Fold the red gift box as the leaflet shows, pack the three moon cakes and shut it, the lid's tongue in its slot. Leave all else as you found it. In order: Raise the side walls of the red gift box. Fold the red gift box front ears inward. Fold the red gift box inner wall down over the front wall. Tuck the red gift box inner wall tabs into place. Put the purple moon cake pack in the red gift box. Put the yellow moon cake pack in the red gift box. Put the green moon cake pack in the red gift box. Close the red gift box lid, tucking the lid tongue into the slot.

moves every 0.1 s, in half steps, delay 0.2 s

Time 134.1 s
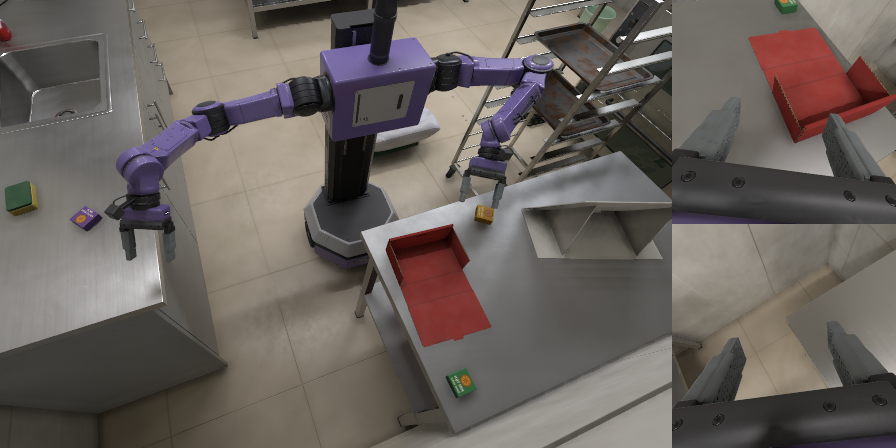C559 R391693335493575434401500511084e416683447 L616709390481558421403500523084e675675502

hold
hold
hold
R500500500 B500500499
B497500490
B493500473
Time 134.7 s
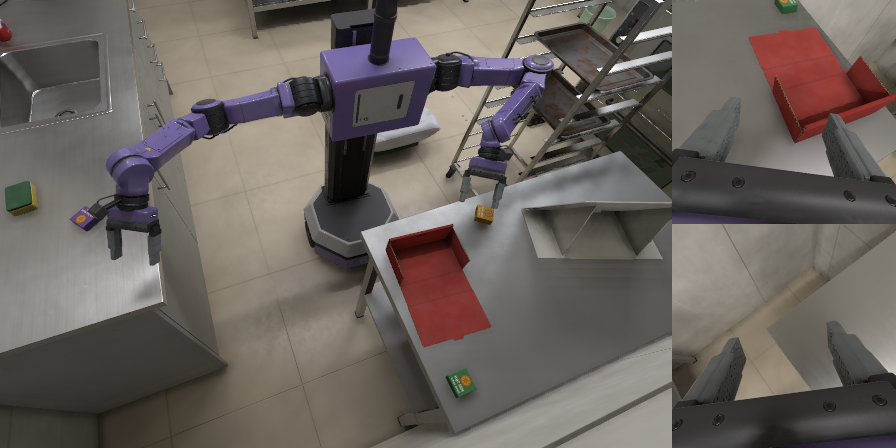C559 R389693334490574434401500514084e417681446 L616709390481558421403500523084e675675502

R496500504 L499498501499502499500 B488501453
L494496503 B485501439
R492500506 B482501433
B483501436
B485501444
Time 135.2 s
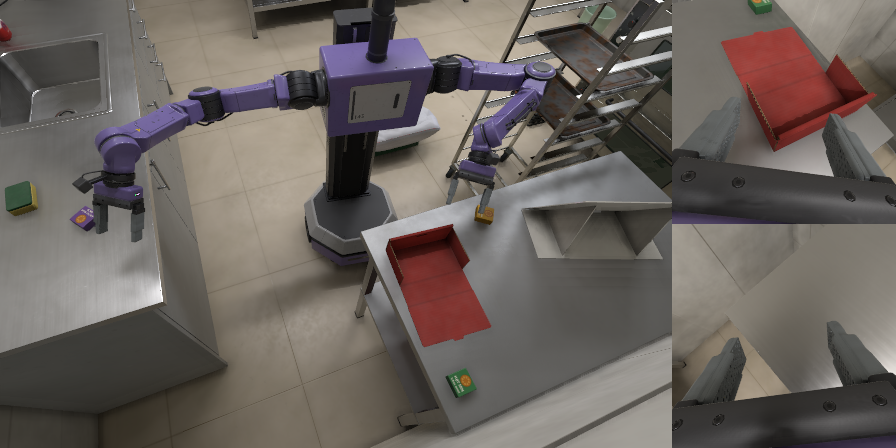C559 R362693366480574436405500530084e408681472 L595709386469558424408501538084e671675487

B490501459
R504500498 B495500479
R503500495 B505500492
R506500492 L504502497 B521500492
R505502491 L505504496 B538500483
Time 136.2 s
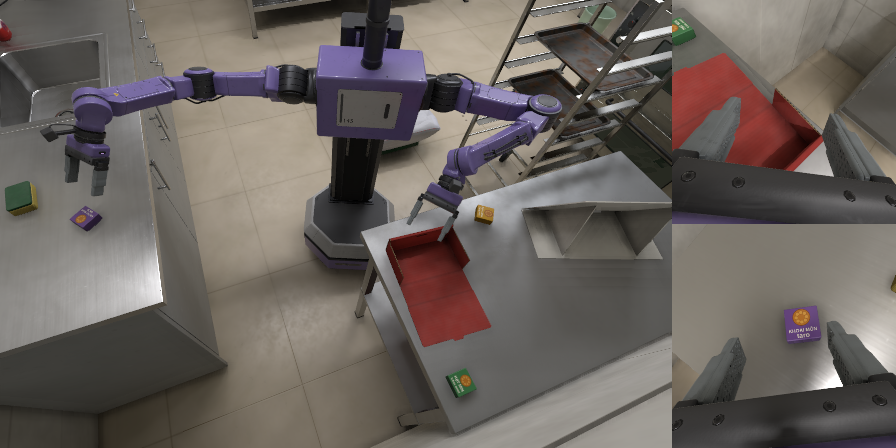C559 R337693385468575441412500547084e401681480 L569709360455558432417500556084e663675442

hold
hold
R501496507
hold
hold
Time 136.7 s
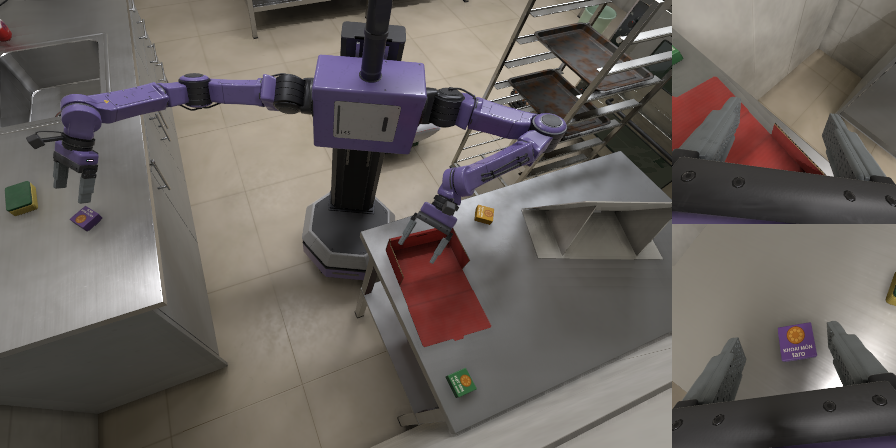C559 R334692383466574442413500550084e400681477 L564708351453558433419501558084e661675433

E502502
E519516
E546540
E574564
E586576
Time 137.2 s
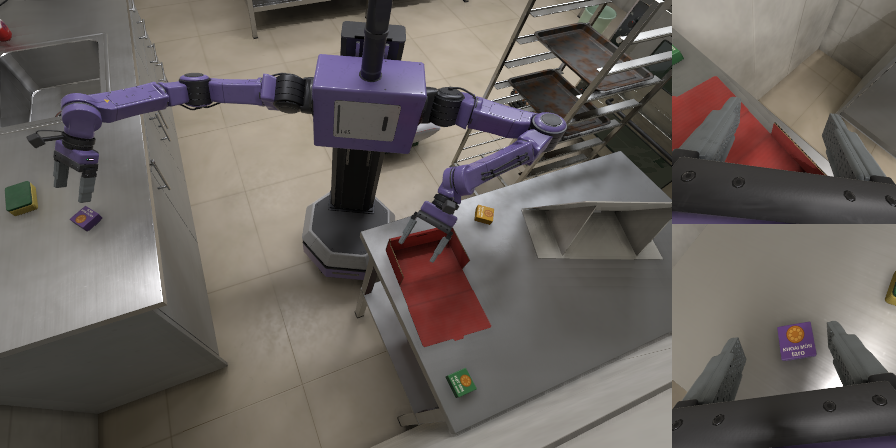C559 R334693383466574442413500550084e400681477 L564709351453558433419501558084e661675433

E575566
hold
hold
hold
hold
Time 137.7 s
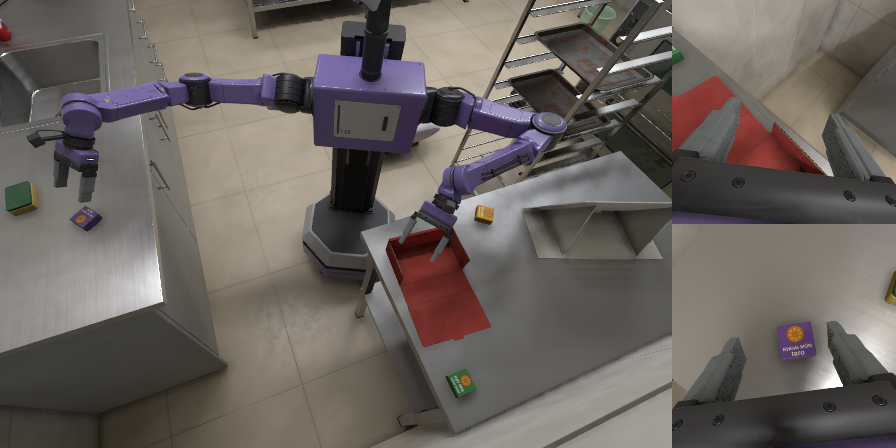C559 R334693383466574442413500550084e400681477 L564709351453558433419501558084e661675433

hold
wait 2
R490534496
R479568490
R470598482
R467606476
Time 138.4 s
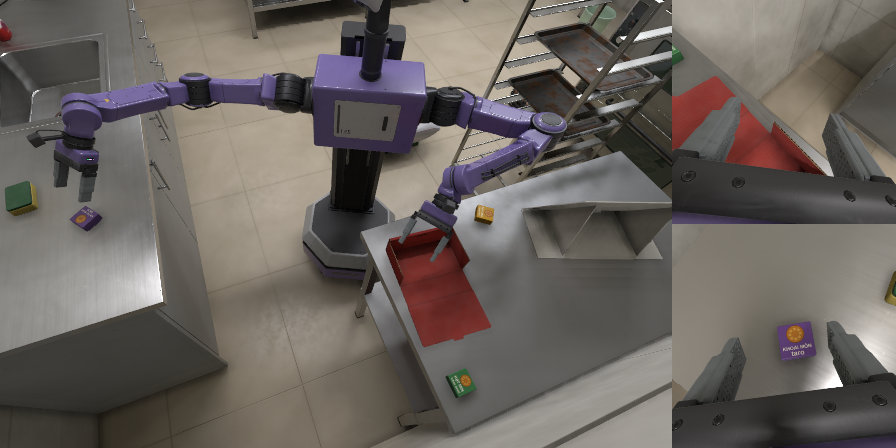C559 R333694383466574442413500550084e400682477 L564709351453558433419501558084e661675433

R473600473
R477586475
R484566479
R487548485
R493528490
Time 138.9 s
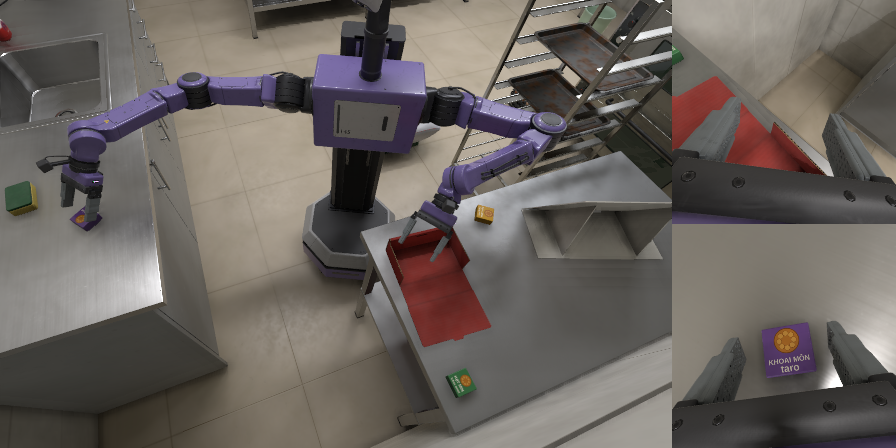C559 R328714378467575442413500550084e400679473 L564709351453558433418501558084e661675433

hold
hold
R500500500500500500468
hold
hold
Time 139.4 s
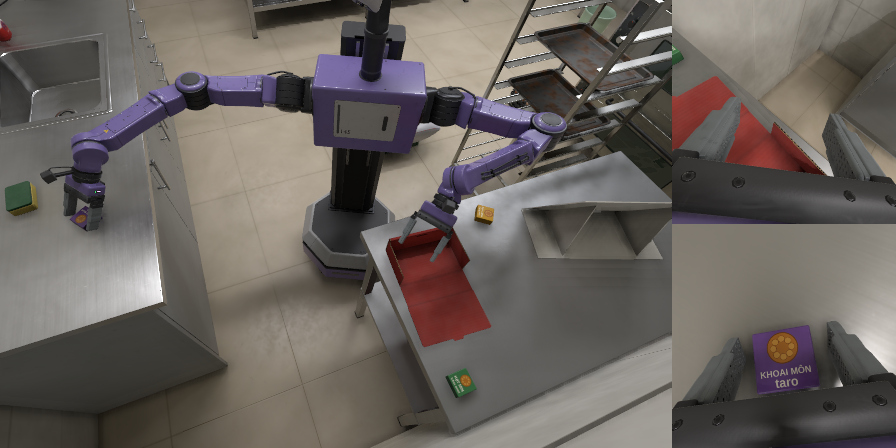C559 R326718376466574442413500550081e401678471 L564709351453558433419501558084e661675433

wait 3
R500496500
R503474503
R506448506
R509426508
R507418510
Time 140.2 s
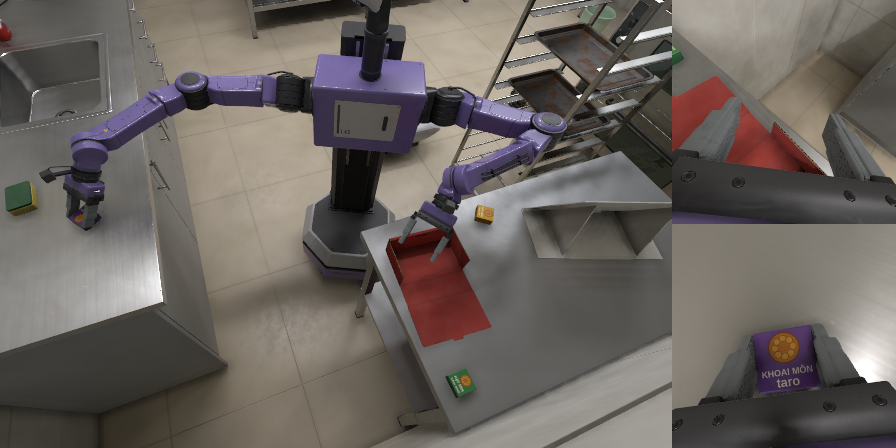C559 R326716377466574442413500550056e401678471 L564709351453558433419501558084e661675433

R506438508
hold
hold
hold
hold
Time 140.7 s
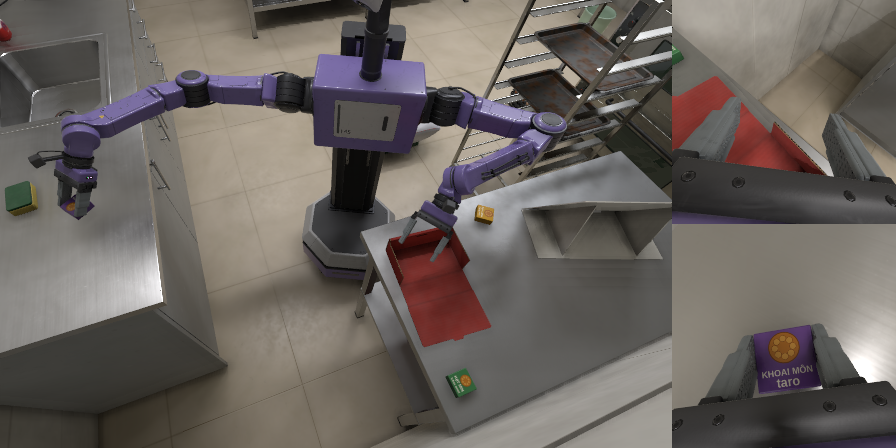C559 R328705378466574442413500550056e401677472 L564709351453558433419501558084e661675433

hold
R549500495500486500500 L517498539500522500500
R598502492500472500500 L534498579500546500500
R641500491499460499500 L552494613501564501500
R658496491499454499500 L554490621500570503500
R664496491499452499500 L539490592499554504500
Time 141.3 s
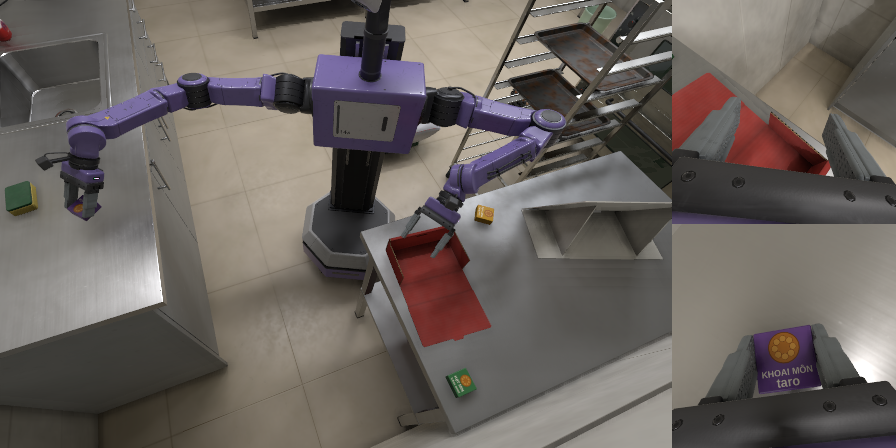C559 R341706377475574438407500538056e400684477 L570709362440559445433501574084e665679444

R663502489500452500500 L519492552
R663504489500452500500
R663504489500452500500
R665502492501452499500
R665502492501452499500
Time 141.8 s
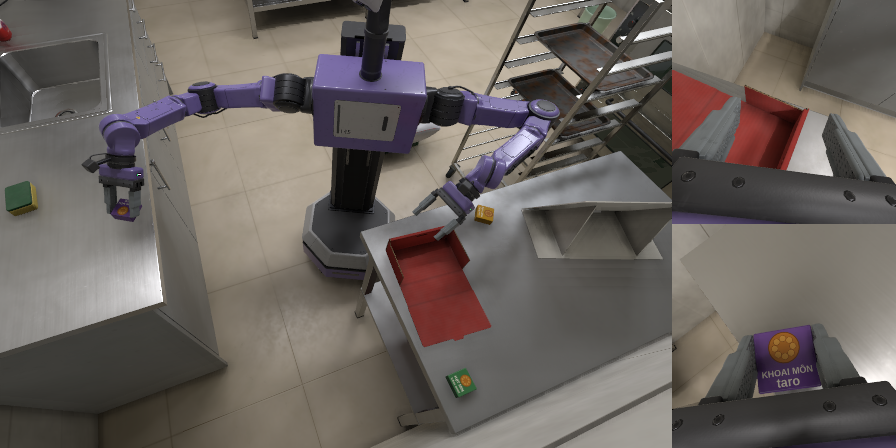C559 R369706375492574433401499511056e402696484 L573708371430557457448500585084e668683456

R665502492500452497500
R664504493500450497500
R664504493500450497500
R665502495500450500500
R665502495500452500500
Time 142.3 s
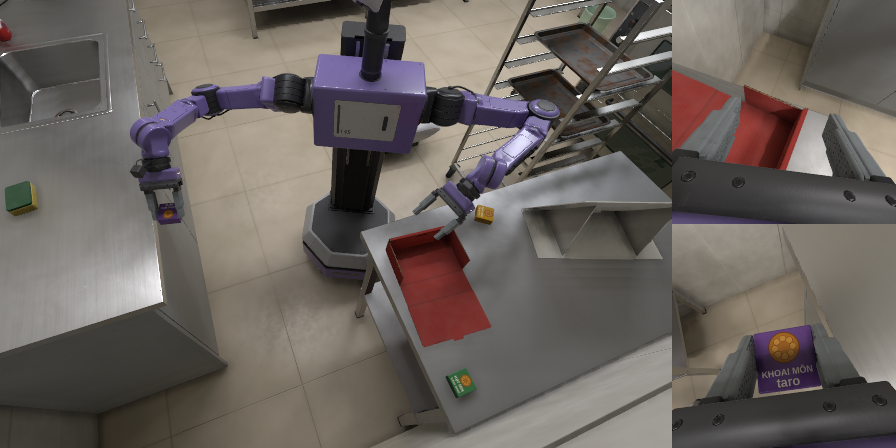C559 R401706373514574435402500479056e403699486 L573708371430557457448500586084e668683456

R665502495500452500500
R664502496500452497500
R664502496500452497500
R663502498500452497500
R663502498500452500500
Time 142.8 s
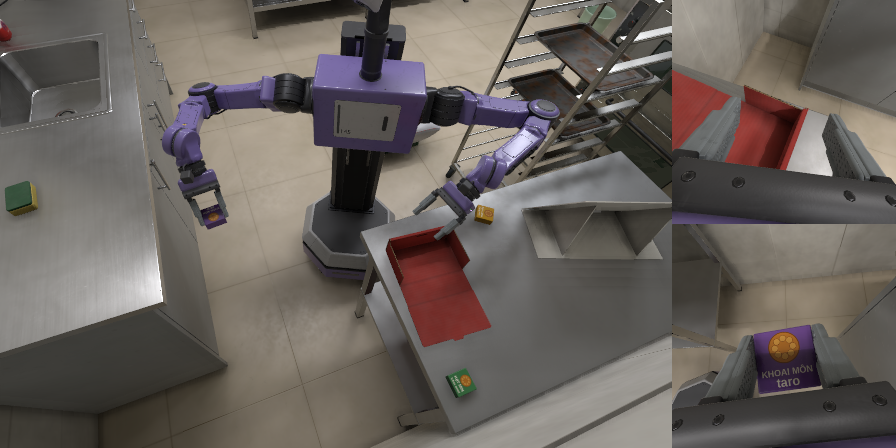C559 R432707372533575442414500450056e402694482 L573708371430557457448500586084e668683456

R663502498499452499500
R663504498499452499500e500396435
R661504499500452497500e511390424
R661504499500452497500
R661502499500452497500
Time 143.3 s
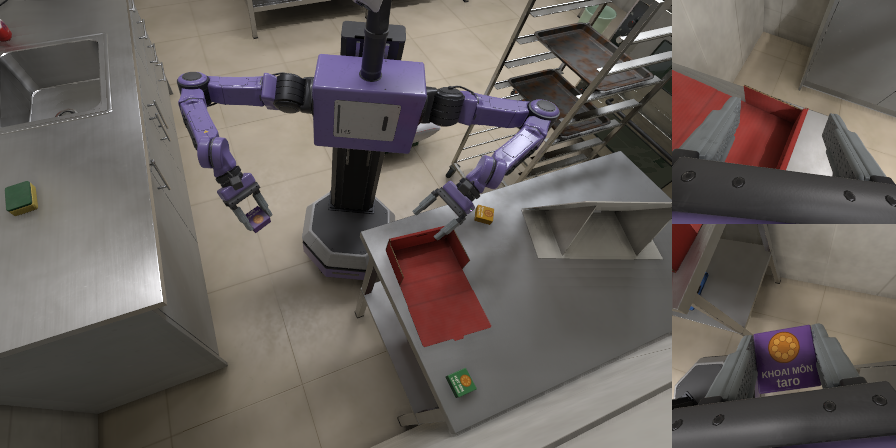C559 R467708371551575457436500423056e401675471 L573708371430557457448500585084e668683456

R653502499500456497500
R615502501500466497500
hold
hold
R507500501
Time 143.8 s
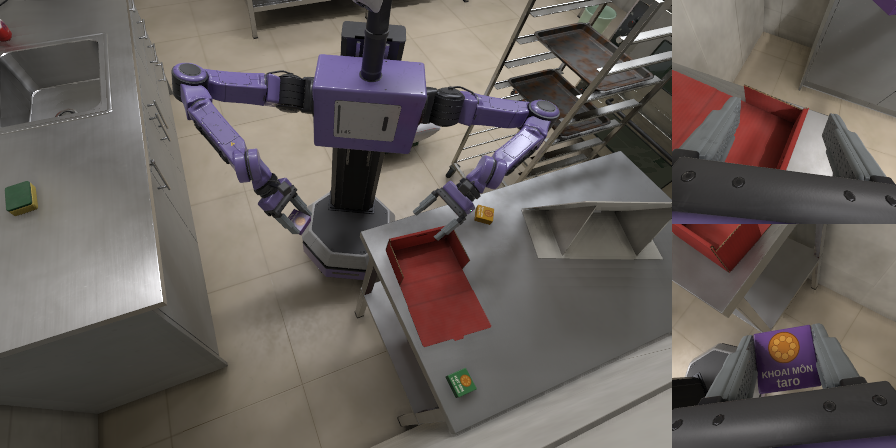C559 R490708371560575471456500410056e407660455 L573708371430557457448500585084e668683456

hold
hold
hold
B501500506
B502500517
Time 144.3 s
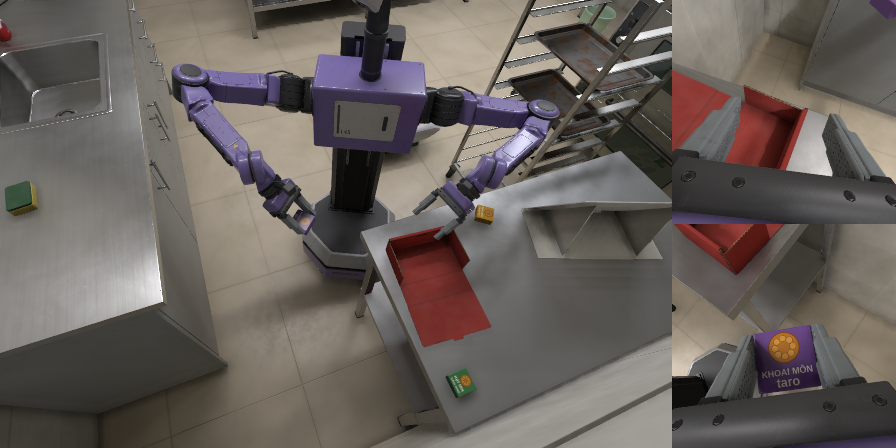C559 R491708371561574471457500410056e407660454 L573708371430557457448500586084e668683456

B503500530
R504500499 L503500500 B504500542
L504500502 B505500553
L504500502 B506500563
B506500571
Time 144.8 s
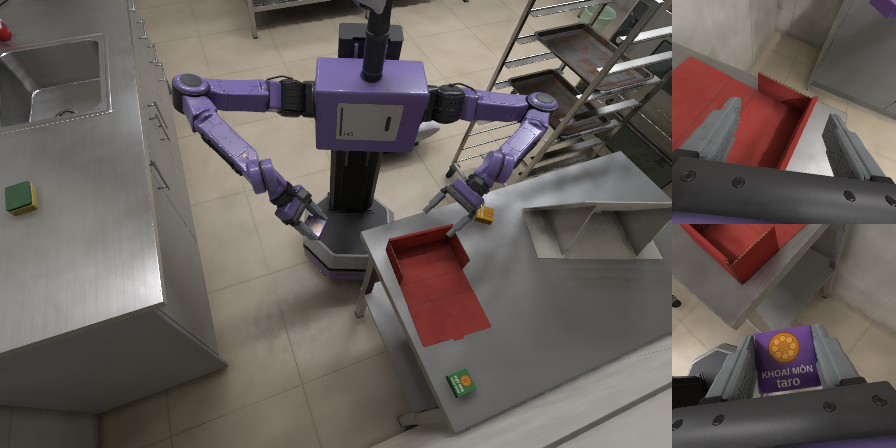C559 R507708364564574480469500405056e412660438 L588708375436557448437500578084e671683470

R502498499 L503500500 B507501577
B507501581
B508501583
B507501582
B507501580
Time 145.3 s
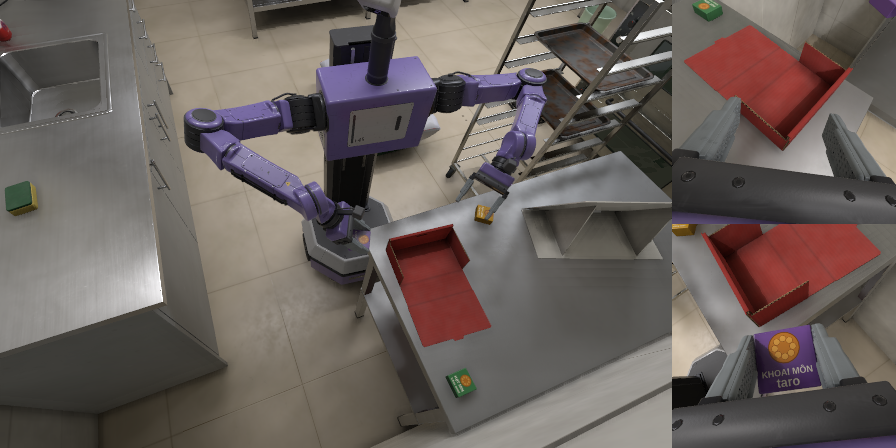C559 R542708357567574498497501400056e430659403 L618708391453557433418500557084e670683503

B507501576
B506501570
B505501561
R498500500 B504501550
B504501540
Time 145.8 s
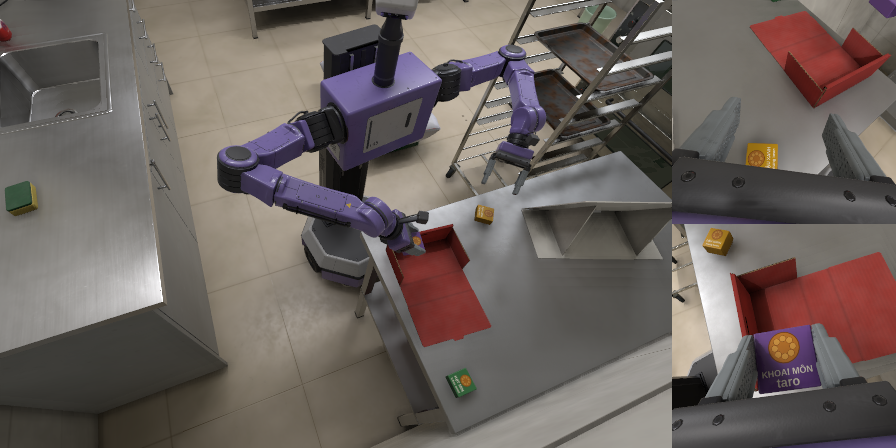C559 R574708359565574515521501402056e455659375 L639708410471557423407500536084e662683534

L498500498 B503500528
B501500515
R496500498 L498500496
hold
hold
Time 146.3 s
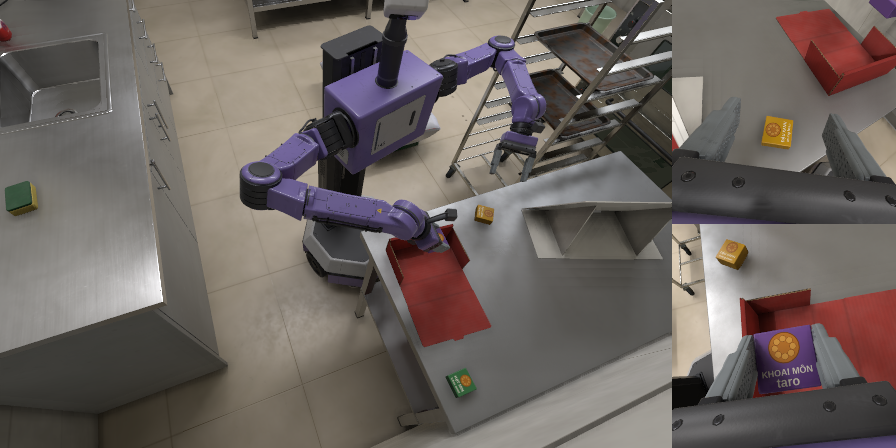C559 R582708361564574519528500404056e465660367 L644708416476557422404500529084e658683543

hold
L500500500
hold
hold
E504500
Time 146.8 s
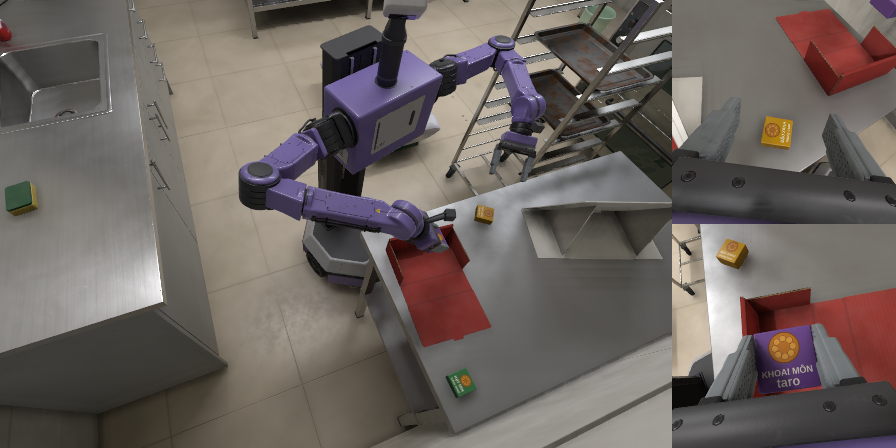C559 R582708361564574519528500404056e465660367 L644708416476557422404500529084e658683543

E522500
E553500
E585500
E607500
E608500
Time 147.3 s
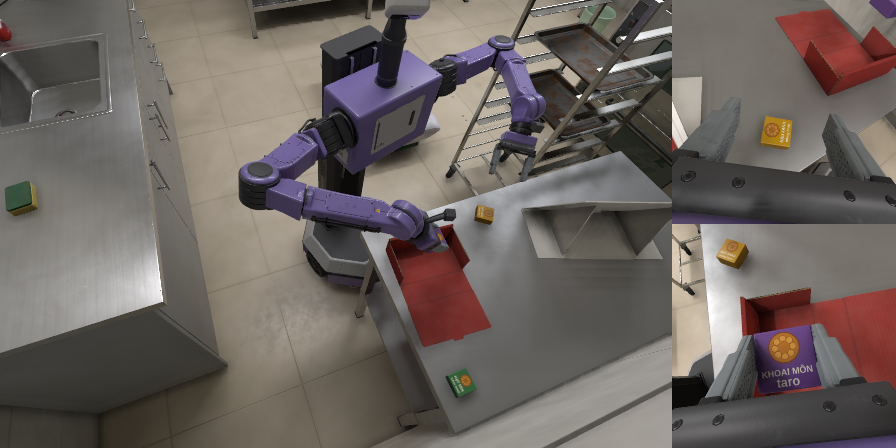C559 R582708361564574519528500404056e465660367 L644708416476557422404500529084e658683543

E587500
hold
hold
L500500500
hold
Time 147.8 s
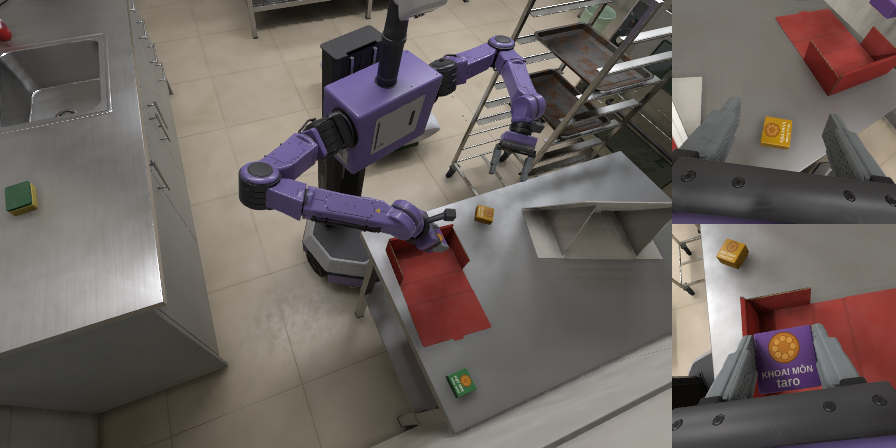C559 R582708361564574519528500404056e465660367 L644708416476557422404500529084e658683543

hold
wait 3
Re497522494
Re496536491
Re494554487
Re495554488
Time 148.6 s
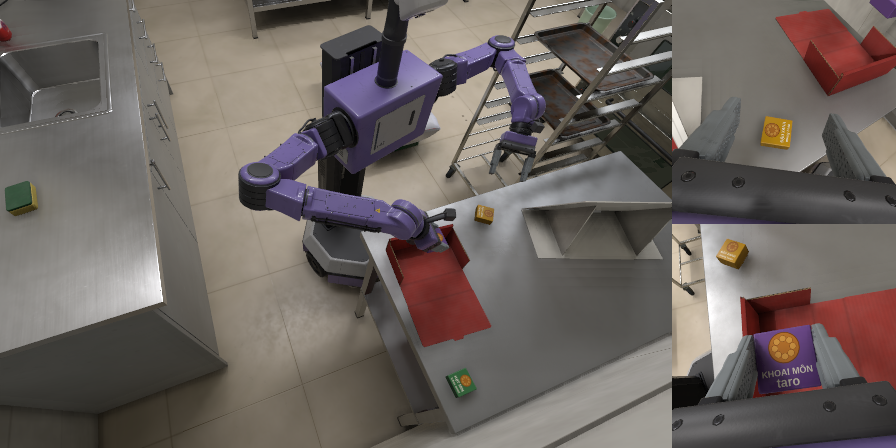C559 R582708361564574519528500404056e465662367 L644708416476557422404500529084e658683543

Re497552489
Re498546492
Re499544493
Re501540494
Re501542494
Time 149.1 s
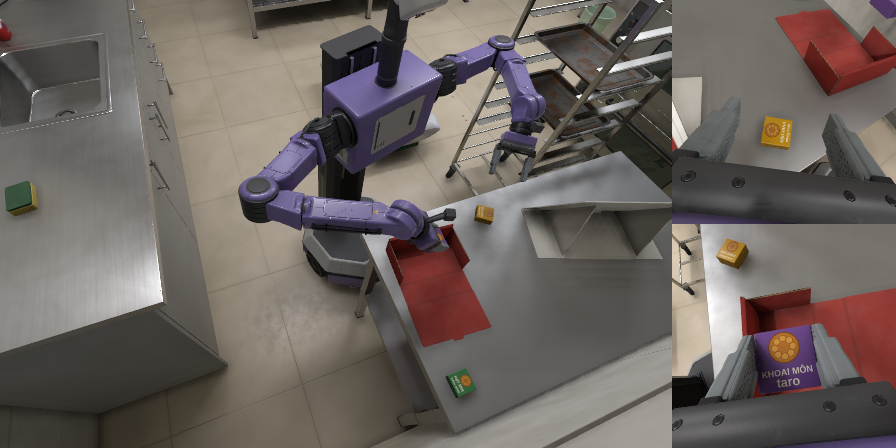C559 R582708361564574519528500404056e464672365 L644708416476557422404500529084e658683543

Re501544494
R498500499
hold
hold
hold
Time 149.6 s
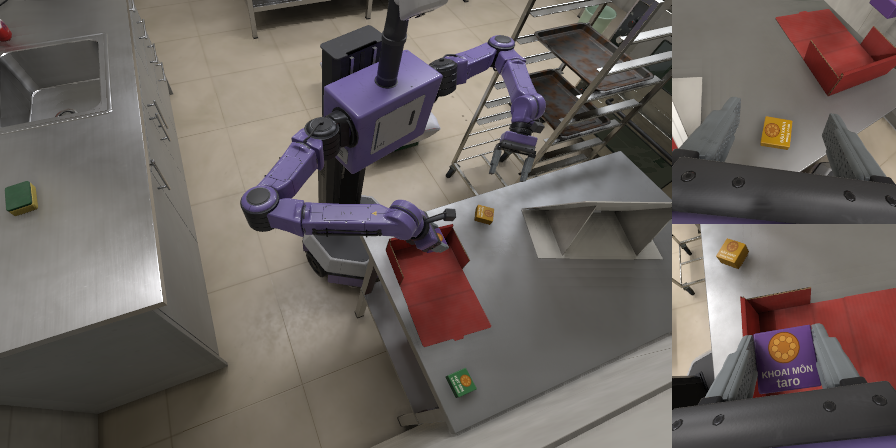C559 R582708361564574519528501404056e464679364 L644708416476557422404500529084e658683543

hold
R513540505 L497530494
R525580509500502500500 L493562489
R531618511e523534488 L491590483e507502492
R527632509e522538490 L491600479
R519638506e516542493 L489602475500502500500
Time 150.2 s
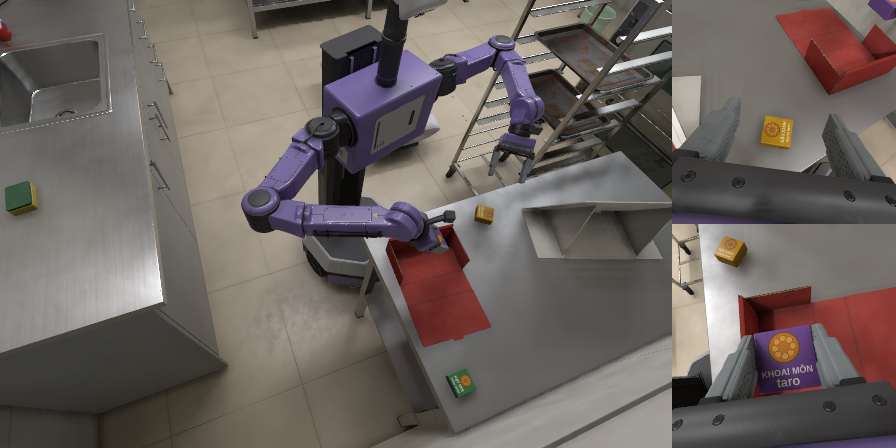C559 R584715362564574519528501404056e466681363 L643713415476557422404500529084e659683542

R511634504498502499500e512540495 L488600473
R505612503 L486598469
R502586501 L486598467
R499556502 L485588466
R499536502499500502515 L488576468
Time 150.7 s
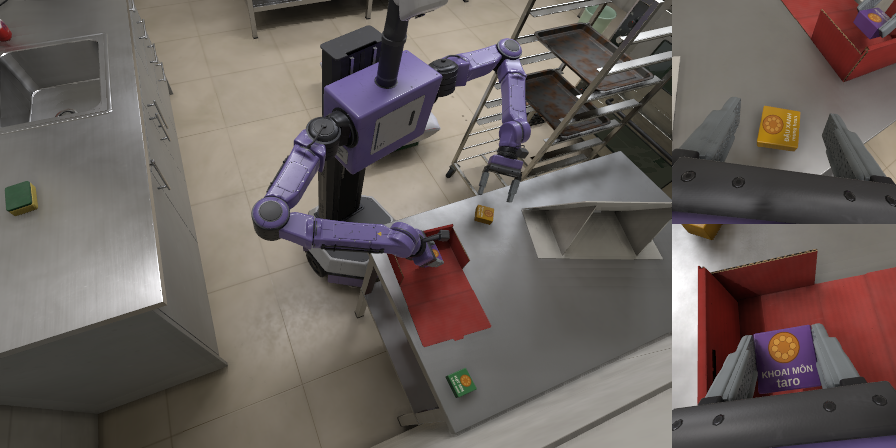C559 R588741363565574518527500404056e469688361 L641734409475557422405500530084e664683533

R499520502499500502512 L490558473
L491542479
R500504500500500500500 L495526488
hold
hold
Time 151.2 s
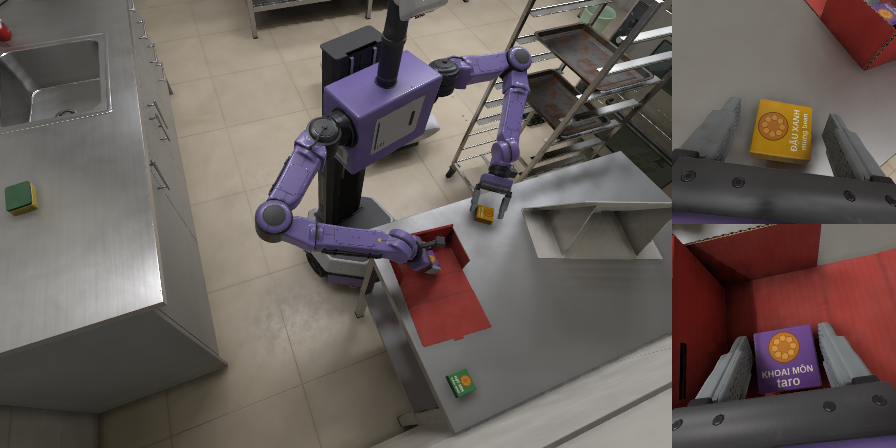C559 R588746363564574518527500404068e470689361 L639746404475557422405500530084e667683524

L500500500500500500468
hold
hold
L500500500
hold
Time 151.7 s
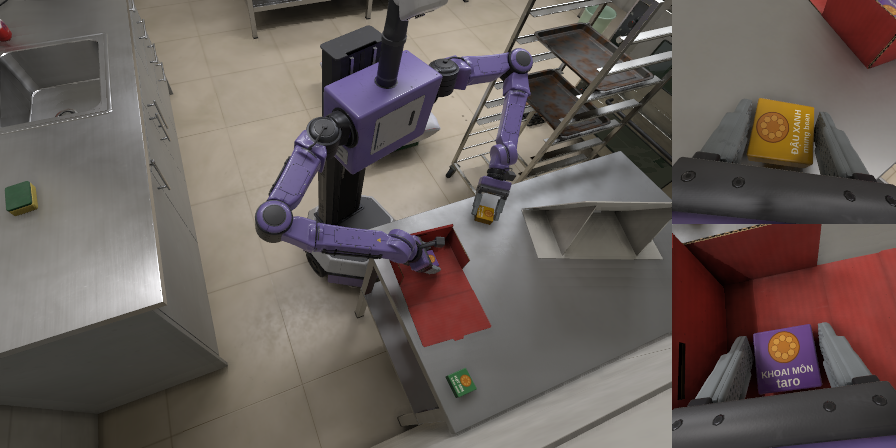C559 R588746363564574518527500404068e470689361 L639746404475557422405500530059e668684523

L500500500500500500492
L499496502
L502474505
L504450509
L505428512
L504422514
L501440510
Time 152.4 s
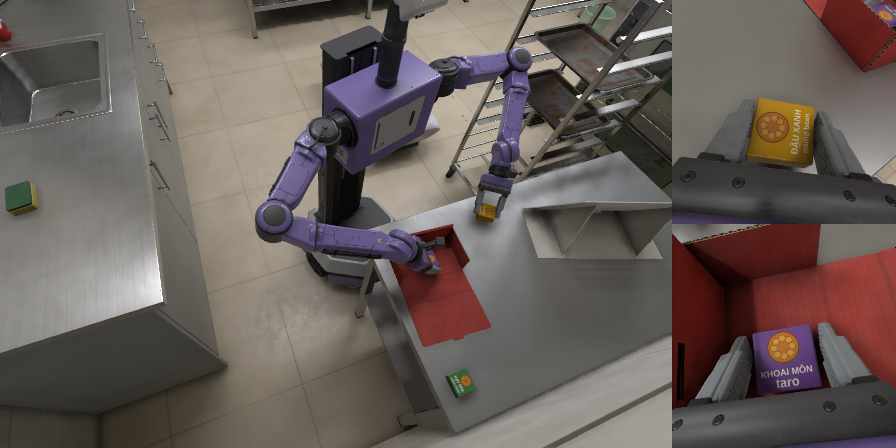C559 R588746363564574518527500404068e470689361 L639739405476557422405500530059e667683526

hold
hold
hold
hold
R498466499 L485464489500506500500
